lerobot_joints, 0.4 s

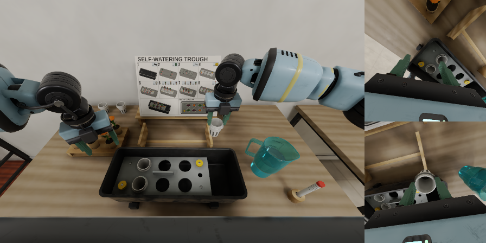R joints 111 31 -95 94 95 -88 63, 495 -136 1040, 1 -1 -100, 0 -100 1, 49. L joints 126 59 -112 124 -83 81 -88, 383 264 1041, 0 0 -100, 48 -88 0, 74. Torso joints 487. Base. Head 0 46. Camera 134 0 1412, 70 0 -72, 0 -100 0
{"right_j1.pos": 110.9, "right_j2.pos": 30.6, "right_j3.pos": -95.3, "right_j4.pos": 94.3, "right_j5.pos": 94.7, "right_j6.pos": -87.7, "right_j7.pos": 63.1, "right_grip.pos": 44, "left_j1.pos": 126.4, "left_j2.pos": 58.6, "left_j3.pos": -111.9, "left_j4.pos": 124.1, "left_j5.pos": -82.6, "left_j6.pos": 81.0, "left_j7.pos": -88.2, "left_grip.pos": 67, "t1.pos": 487.3, "forward.pos": 0.0, "left.pos": 0.0, "turn_left.pos": 0.0, "pan.pos": 0.0, "tilt.pos": 45.8}

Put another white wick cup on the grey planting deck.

{"right_j1.pos": 111.0, "right_j2.pos": 28.1, "right_j3.pos": -95.2, "right_j4.pos": 108.0, "right_j5.pos": 94.5, "right_j6.pos": -86.4, "right_j7.pos": 79.2, "right_grip.pos": 35, "left_j1.pos": 126.4, "left_j2.pos": 58.6, "left_j3.pos": -111.9, "left_j4.pos": 124.2, "left_j5.pos": -82.6, "left_j6.pos": 81.0, "left_j7.pos": -88.2, "left_grip.pos": 67, "t1.pos": 487.5, "forward.pos": 0.0, "left.pos": -0.1, "turn_left.pos": 0.0, "pan.pos": 0.0, "tilt.pos": 45.8}
